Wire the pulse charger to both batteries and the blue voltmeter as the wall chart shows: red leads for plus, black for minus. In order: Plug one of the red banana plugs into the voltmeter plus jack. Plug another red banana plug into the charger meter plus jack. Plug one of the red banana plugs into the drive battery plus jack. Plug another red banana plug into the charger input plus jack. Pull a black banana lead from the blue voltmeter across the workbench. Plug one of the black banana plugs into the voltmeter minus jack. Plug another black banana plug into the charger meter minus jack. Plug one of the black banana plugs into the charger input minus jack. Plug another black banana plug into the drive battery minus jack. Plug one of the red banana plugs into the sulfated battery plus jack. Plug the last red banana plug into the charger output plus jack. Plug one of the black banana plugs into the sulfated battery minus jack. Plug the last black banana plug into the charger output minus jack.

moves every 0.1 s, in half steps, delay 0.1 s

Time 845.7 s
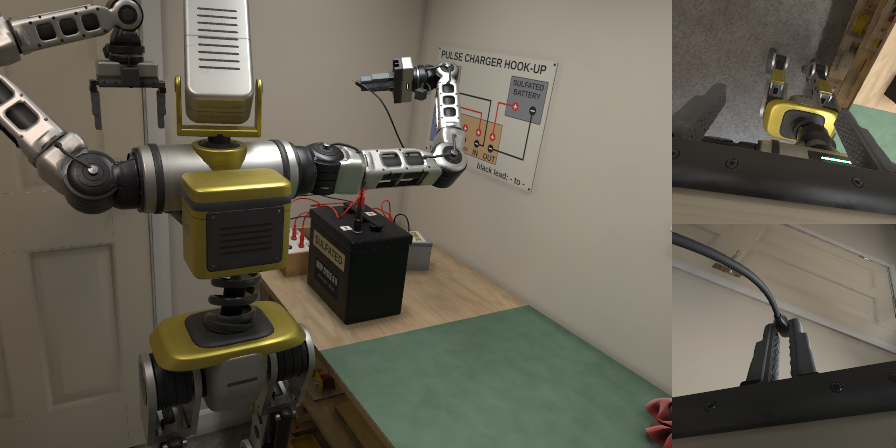C522 R519547613401515500487417446012e567582556 L399568530500600500589500545110e342536492

hold
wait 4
R479500491513496495500
R461502483525490487500
R448508484527486479500
R446516492522484476500
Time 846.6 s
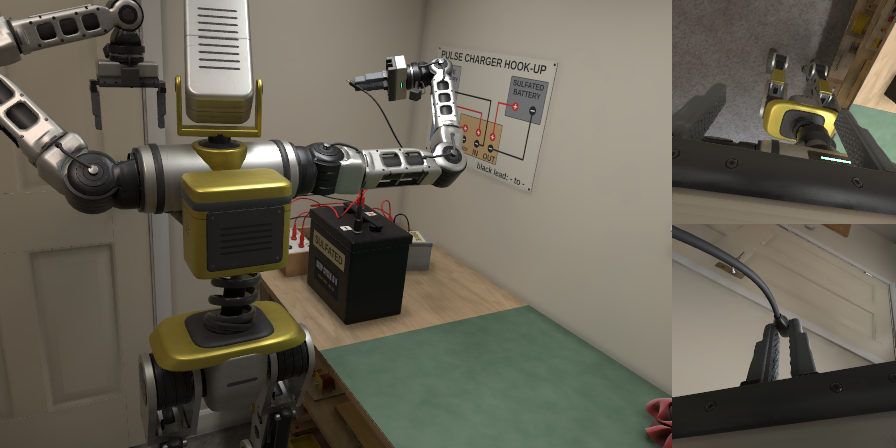C522 R513547611402522498485424436012e567582557 L399568530500600500589500545110e342536492

R444526502520484476500
R443532506520484476500
R443538508516484473500
R443542508515484471500
R445546508513484470500
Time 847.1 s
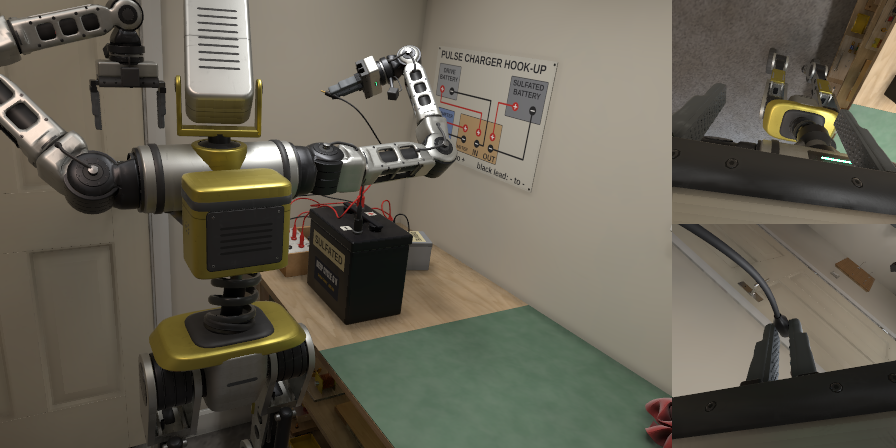C522 R498556612412546489479442421012e563579565 L399568530500600500589500545110e342536492

R448550511512484472500e478484532
R452554512512484472500
R455554510513484470500
R457556511511484470500
R459556511509486469500e470486532
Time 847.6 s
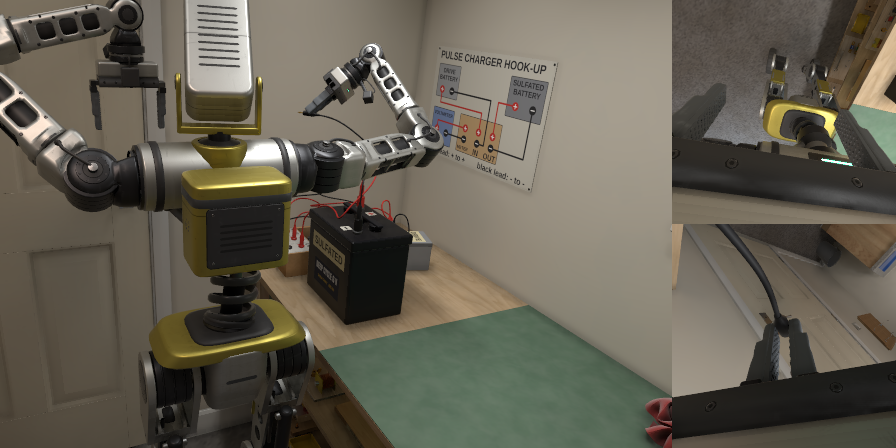C522 R485570614430569484479458412012e557576575 L399568530500600500589500545110e341535492

R463558510509486469500
R467556509511484470500
R470556507509484469500
R474554506509484469500
R476554505511482470500
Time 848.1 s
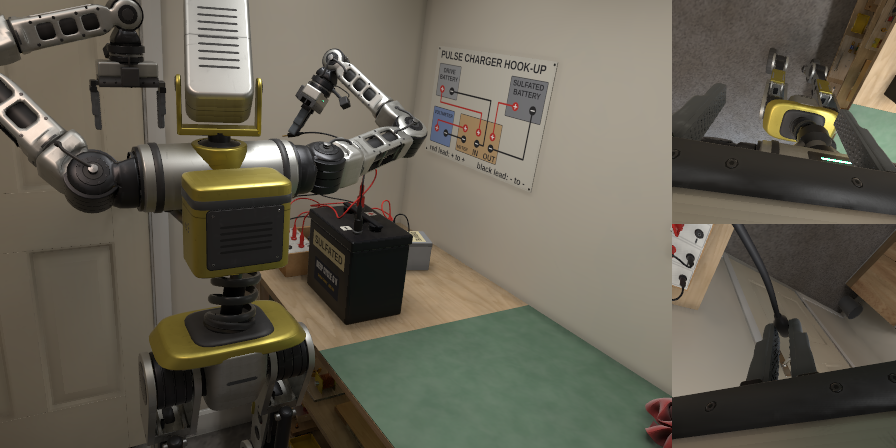C522 R475585617455587482482471406012e548573584 L399568530500600500589500545110e341536492

R478554505511482470500
R482554506509484471500
R484554507509484471500
R488550506511482470500
R490546506511482470500
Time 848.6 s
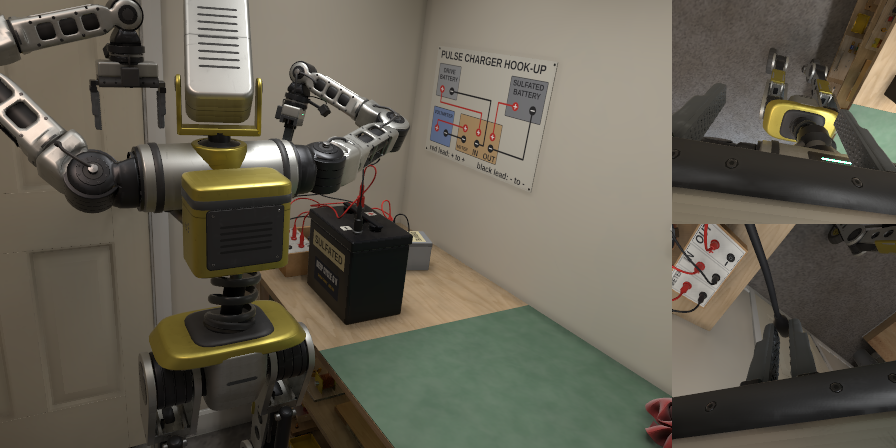C522 R470600618484598485491484402012e538572592 L399568530500600500589500545110e341536492

R492546506511482472500
R494544507511482472500e468488515
R496540507511480472500e469478511
R496538507511480472500e467476511
R499538506511482472500e465480510
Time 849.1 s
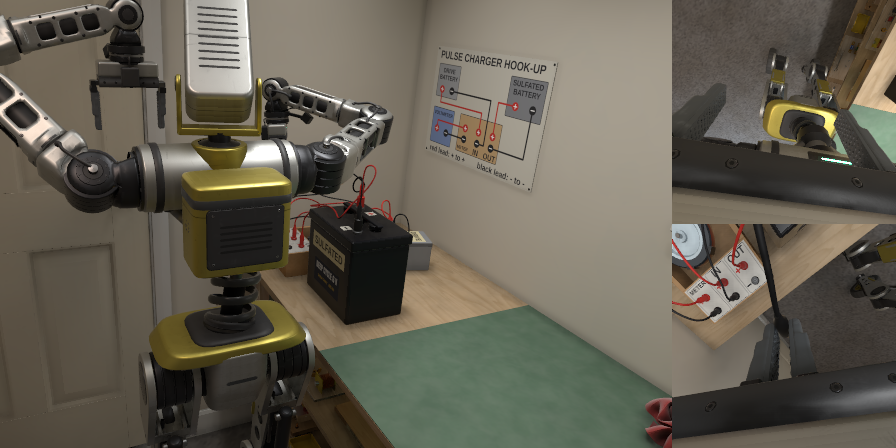C522 R469612620513599495506494400012e529570597 L399569530500600500589500545110e341536492

R498536508511482472500e463478510
R498532508511480472500e461478510
R498528508511480472500e459478509
R500524510512480474500
R499520512512478474500
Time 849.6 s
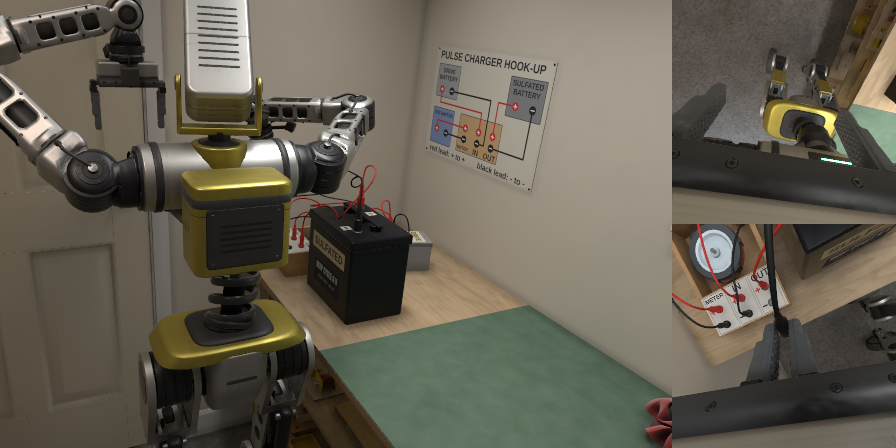C522 R468620622538592509523500403012e518564599 L399568530500600500589500545110e341535492

R497516512512478474500
R497512512512478474500
R497512512512478474500
R498512510512478474500
R498516510512478474500
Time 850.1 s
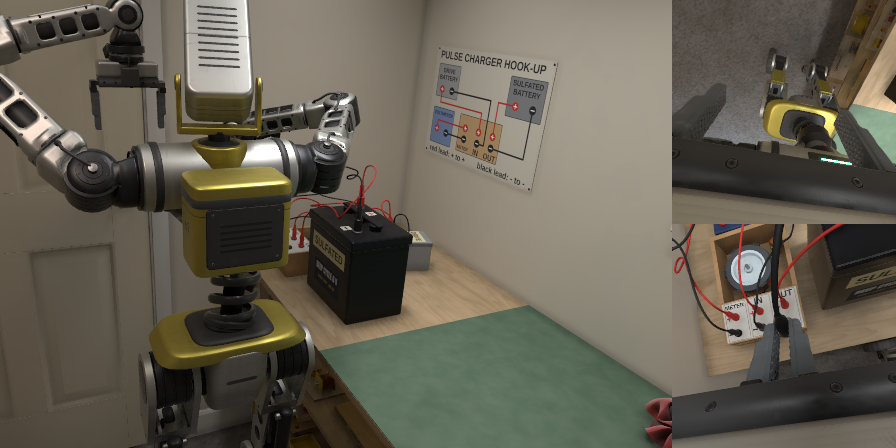C522 R468624626555578529543503410012e508564601 L399568530500600500589500545110e341535492

R498520510510480476500
R500532510509482479500
R506546512507484487500
R516572512504488493500
R524592514500490498500
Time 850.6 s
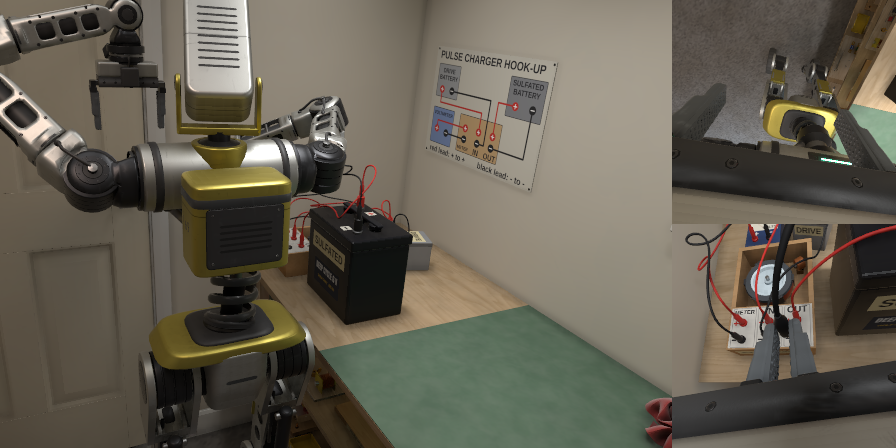C522 R468634629562565545558501419012e500567603 L399568530500600500589500545110e341535492

R527598516500490500500e505540505
R525590516500490502500
R518568512500492502500
R513546507
R507524504500498500500
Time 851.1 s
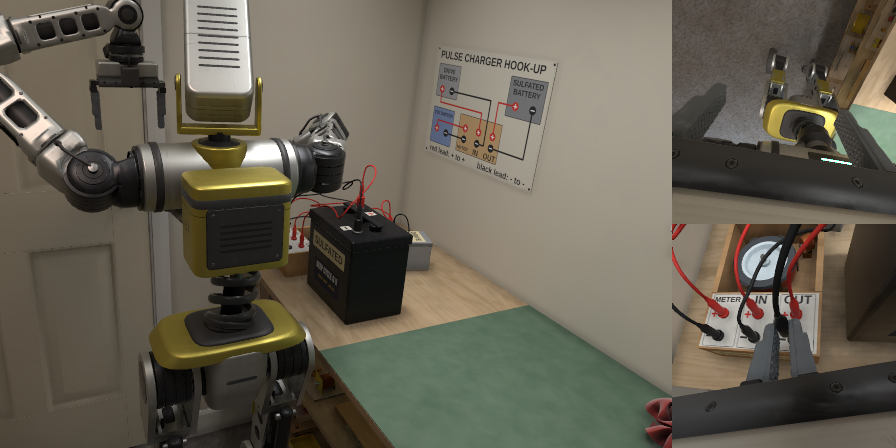C522 R474656632559564549564500423012e501578604 L399568530500600500589500545110e341535492

R502508500500498500500
hold
hold
hold
R502506502
R503512503
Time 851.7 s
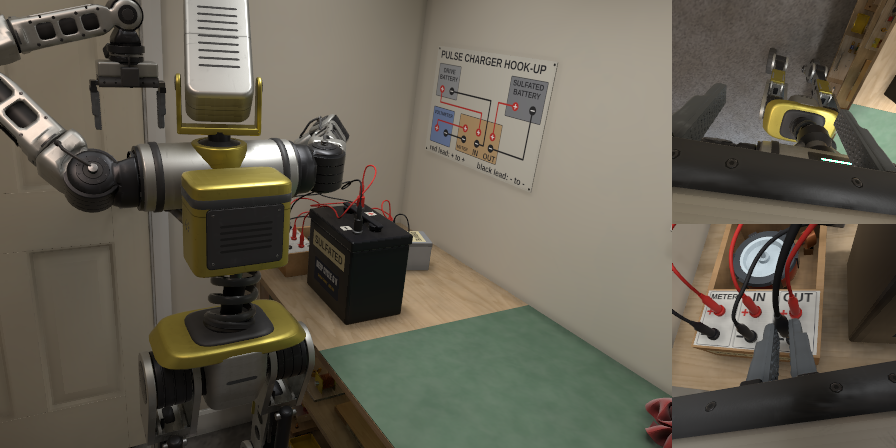C522 R475658632558564550565500424012e501579604 L399568530500600500589500545110e341535492

R506518501
R506520501
R506522501
R504518501
R502510500
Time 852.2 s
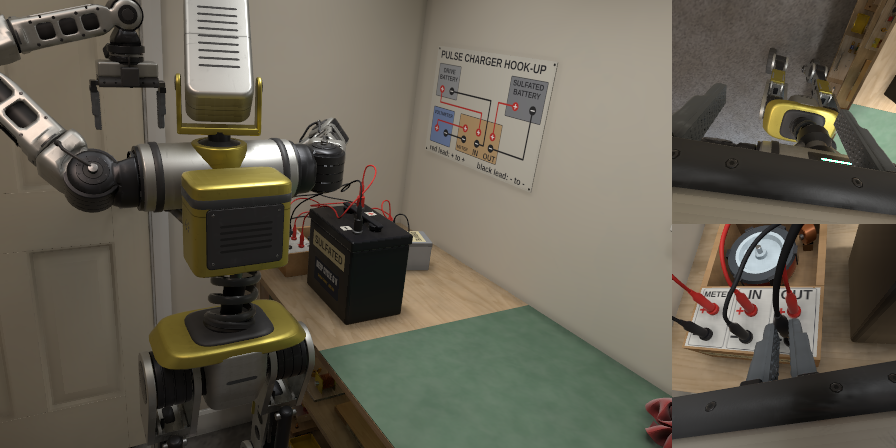C522 R476663633558564550565500424012e501582604 L399568530500600500589500545110e341535492

R500504500
hold
hold
R500502498
R500506498
R500508498
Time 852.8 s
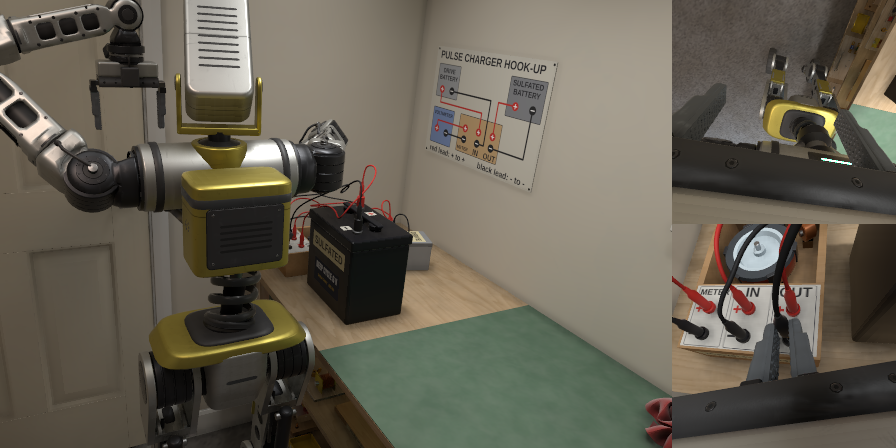C522 R476664633558564550565500424012e500583604 L399568530500600500589500545110e341535492

R500508500
R500508502
R500508500
R500506500
hold
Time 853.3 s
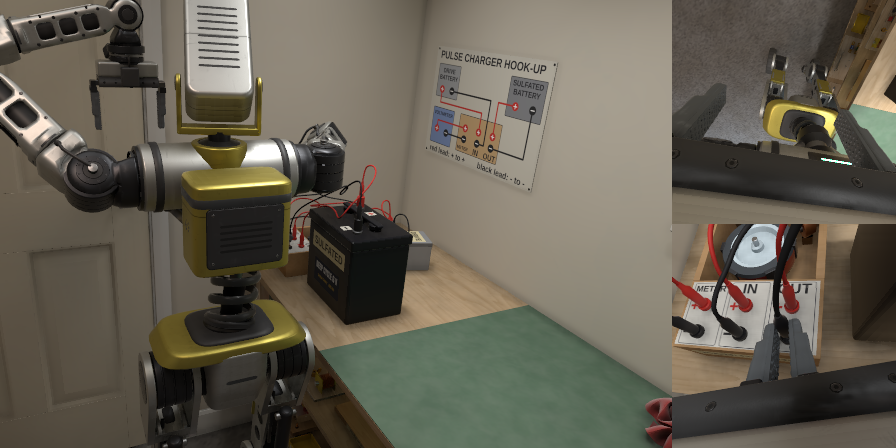C522 R476666633558564550565500424012e500584604 L399568530500600500589500545110e341535492

hold
R500508500
R500514500e504518499
R500520500
R500520500e504522499
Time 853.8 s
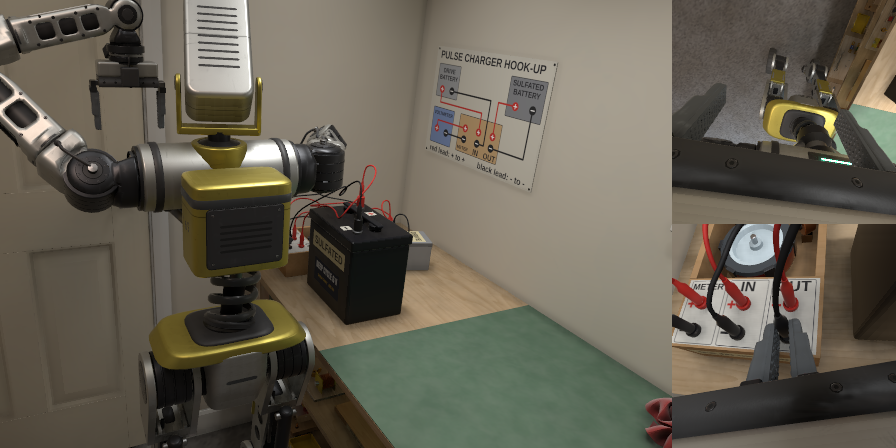C522 R476668633558564550565500424012e500586604 L399568530500600500589500545110e341535492

R500522500
R500524500
R500518500
hold
hold
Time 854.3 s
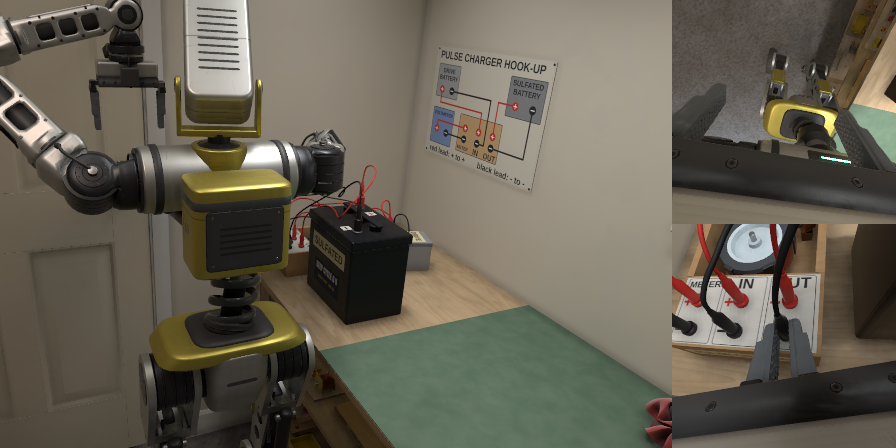C522 R476670633559563551565501424012e499589604 L399568530500600500589500545110e342536492

R500512500
R502506500
R502500500
R502494500
hold
R500494500
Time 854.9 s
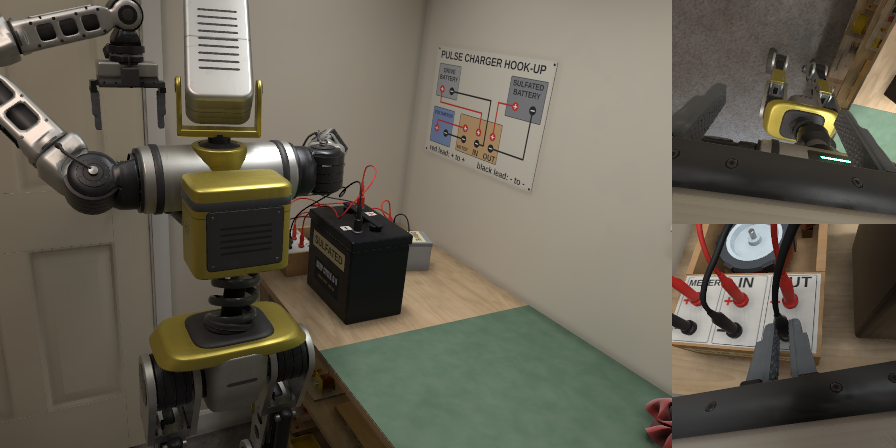C522 R476670633558565550565500424012e501588604 L399568531500600500589500545110e342536492

hold
hold
R500494500502500498524
hold
R500496500500500498500
hold
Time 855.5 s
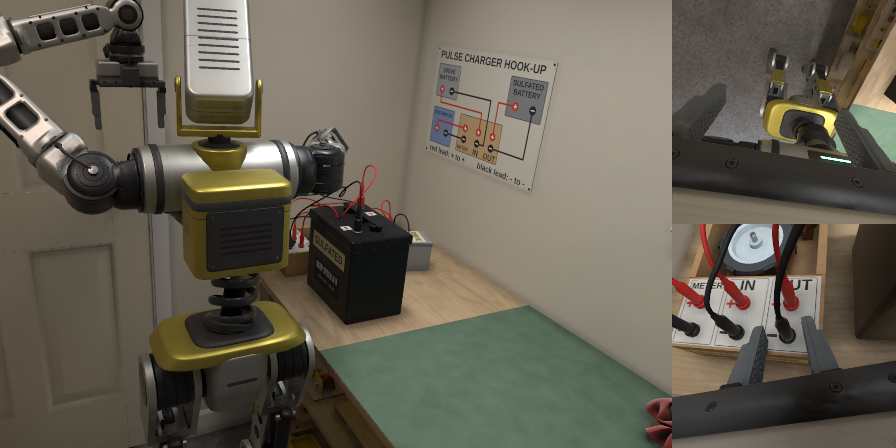C522 R477669633558564550565501424036e501588604 L399568530500600500589500545110e342536492

hold
hold
hold
R490492490500500502500
R478482481
R467472474497500503500
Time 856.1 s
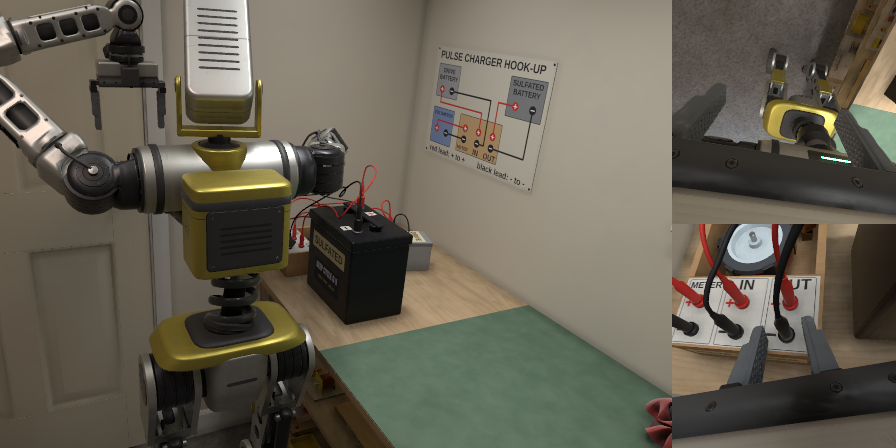C522 R476668632558565550565500424036e501588604 L399568530500600500589500545110e342536492

R465470474497500503500
R477478483
hold
hold
hold
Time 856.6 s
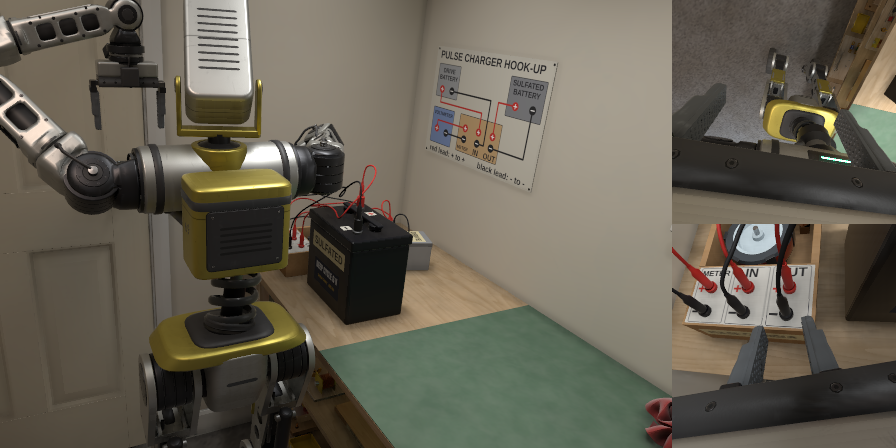C522 R469662627556566549565501424036e498585604 L399568530500600500589500545110e342536492

R481490483497500503534
R462478469495500505500
R452472467494500507500
R452472469492500506500
R451472472492500508500
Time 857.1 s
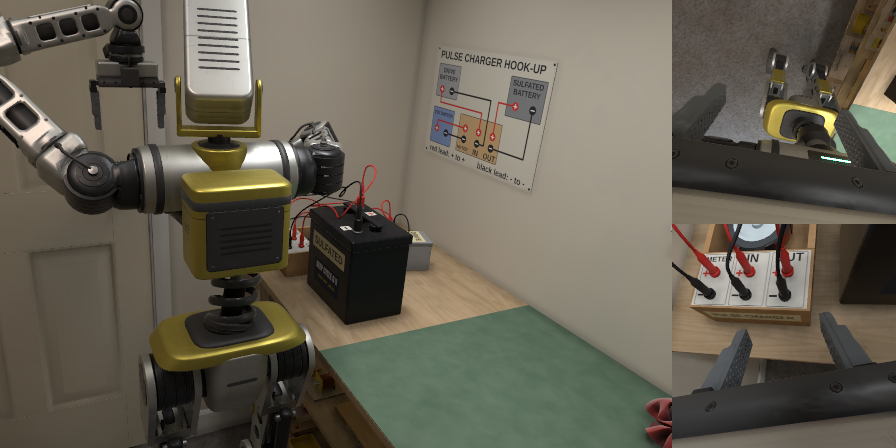C522 R462658621554570547565501424070e495584604 L399568530500600500589500545110e342536492

R450472476491500510500
R458476484491500510500
R471482491492500506500
R484492496
R496498499500500502500
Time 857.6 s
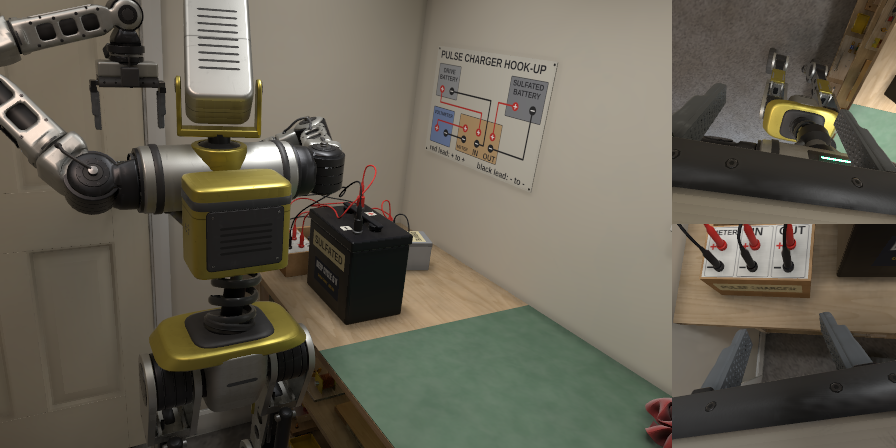C522 R451652617548577541565500424070e491581604 L399568530500600500589500545110e342536492

hold
hold
hold
hold
hold
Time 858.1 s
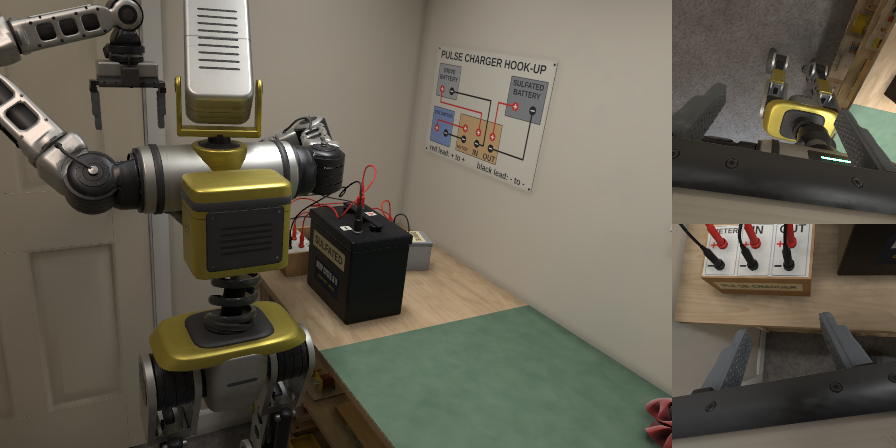C522 R451652617548578541565500424070e491581604 L399568530500600500589500545110e342536492

hold
hold
hold
hold
hold
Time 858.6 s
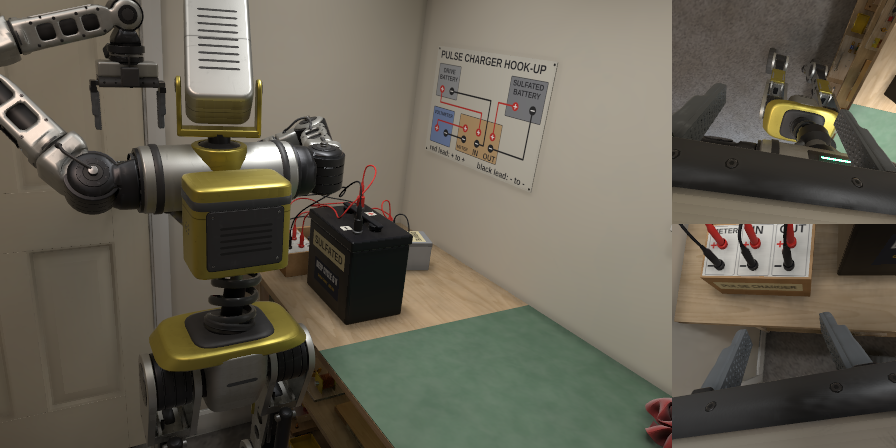C522 R451652617548578541565500424070e491581604 L399568530500600500589500545110e342536492

done
